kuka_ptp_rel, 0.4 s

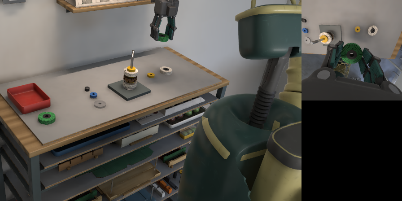R joints 151 21 44 95 -35 -78 44, 691 -70 240, 0 1 -100, 0 -100 -1, 55. Torso joints 455. Camera -475 659 756, 73 -45 -52, -46 -88 12

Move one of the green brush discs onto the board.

PTP_REL {A1 0.50, A2 5.48, A3 -3.25, A4 1.00, A5 -3.23, A6 -0.81, A7 -4.02}
GRIP(49.7)
